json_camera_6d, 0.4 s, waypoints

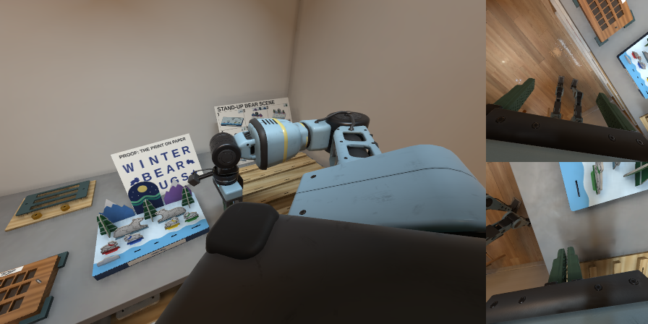R -46 145 567, 0 83 55, -44 -50 75, 4. L -429 182 107, 0 83 56, 45 -50 74, 110. Base. Head -63 34. Camera 541, 0 -83 -56
{"right": {"position": [-0.046, 0.145, 0.567], "rotation": [-0.899, 0.239, -0.367, -0.438, -0.496, 0.750], "gripper": 0.004}, "left": {"position": [-0.429, 0.182, 0.107], "rotation": [-0.894, -0.252, 0.370, 0.447, -0.502, 0.741], "gripper": 0.110}, "base": [0.000, 0.000, 0.000], "head": [-1.107, 0.594]}

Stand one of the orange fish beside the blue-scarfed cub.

{"right": {"position": [0.095, 0.131, 0.614], "rotation": [-0.912, 0.223, -0.344, -0.410, -0.504, 0.760], "gripper": 0.020}, "left": {"position": [-0.428, 0.182, 0.107], "rotation": [-0.894, -0.252, 0.369, 0.447, -0.502, 0.741], "gripper": 0.110}, "base": [0.000, 0.000, 0.000], "head": [-1.106, 0.594]}
